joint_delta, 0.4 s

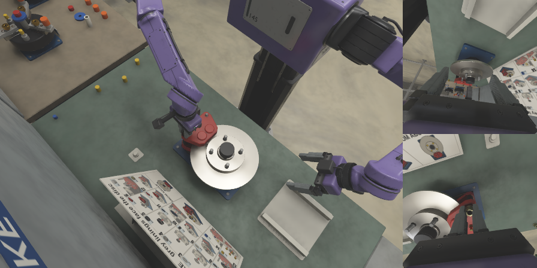R joints 94 14 72 86 -60 -88 -79, 489 7 152, 0 0 -100, -6 -100 0, 16. L joints 123 117 51 123 -44 -88 -44, 354 351 199, 16 -62 -77, 97 25 0, 94. Torso joints 847. Base. Camera 735 280 888, -34 -28 -90, -71 70 5

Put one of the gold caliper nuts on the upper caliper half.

R558474424498542574989494 L501499499498500501499500 B500500500
